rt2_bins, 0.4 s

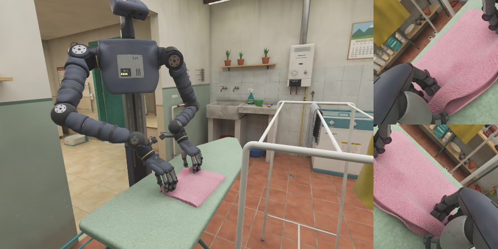R 458 97 899, 5 6 -100, 61 79 7, 32, tips 15 26 125, 21 72 126, 4 73 126, -12 62 122, -28 68 110. L 341 235 899, 7 3 -100, -87 -48 -7, 36, tips 15 -24 125, 21 -74 126, 4 -75 126, -12 -62 122, -28 -68 110. Camera 1171 -4 1323, -94 26 -23, 27 96 -3

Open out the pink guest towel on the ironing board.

0 128 128 128 128 128 128 238 128 132 128 128 126 128 128 124 128 128 123 127 129 122 128 128 128 128 128 128 128 211 128 127 128 128 130 128 128 131 128 128 133 128 128 134 128
